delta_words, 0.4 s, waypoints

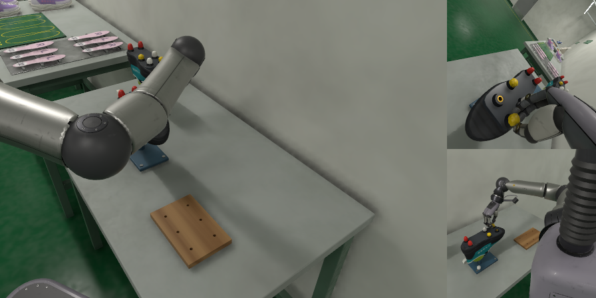R -140 437 715, 0 100 0, -65 -1 76, 4, tips 3 33 103, 20 51 106, 5 49 105, -8 35 50. Base. Camera 619, 1 61 80, 100 -2 0

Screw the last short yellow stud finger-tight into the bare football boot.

R left 34 up 23 near 8 ccw 15 tipright 5 open 28t512482502i500509500m500512500r500499506 B500500500
